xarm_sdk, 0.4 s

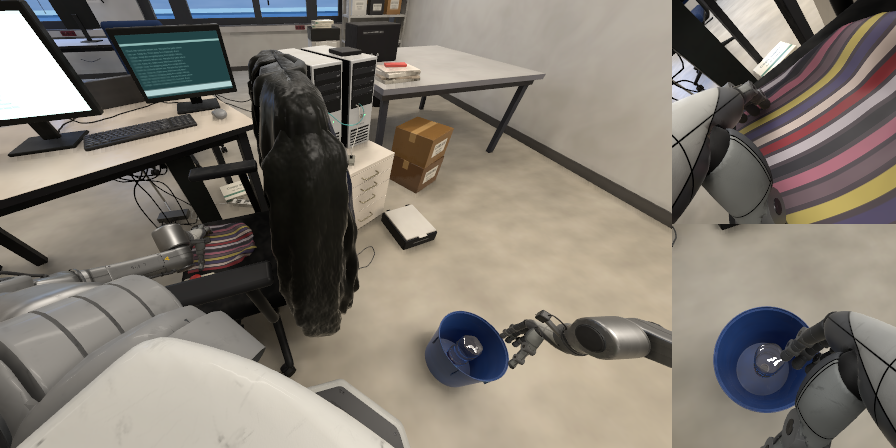R 540 -272 477, -44 27 -86, 88 -7 -47, 91, tips 10 -3 134, 25 105 136, 7 105 136, -11 105 132. L 311 761 462, -1 -1 -100, -66 -75 1, 104, tips 6 40 114, 25 -141 113, 8 -143 113, -12 -142 110. Camera 121 42 1177, 59 37 -72, 53 -85 0
right.set_servo_cartesian([540.0, -272.0, 477.3, -151.2, -11.7, 78.9])
right.set_gripper_position(746)
right.move_thumb(9.9, -2.5, 134.0)
right.move_index(24.9, 104.8, 135.6)
right.move_middle(6.7, 104.6, 135.6)
right.move_ring(-11.3, 105.0, 131.5)
left.set_servo_cartesian([311.4, 761.3, 461.7, 179.3, 0.1, -41.5])
left.set_gripper_position(850)
left.move_thumb(5.7, 39.5, 114.4)
left.move_index(25.3, -141.5, 112.5)
left.move_middle(7.6, -142.7, 112.5)
left.move_ring(-11.7, -142.3, 109.7)

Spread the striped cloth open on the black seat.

right.set_servo_cartesian([540.1, -272.1, 477.2, -151.2, -11.6, 78.9])
right.set_gripper_position(750)
right.move_thumb(9.5, -2.5, 134.0)
right.move_index(25.3, 105.0, 135.6)
right.move_middle(6.7, 104.5, 135.6)
right.move_ring(-11.3, 104.7, 131.4)
left.set_servo_cartesian([283.1, 782.9, 458.0, 179.7, 0.0, -41.1])
left.move_thumb(5.7, 38.6, 115.3)
left.move_index(25.2, -141.3, 112.6)
left.move_middle(4.4, -139.9, 114.8)
left.move_ring(-11.7, -142.5, 109.5)
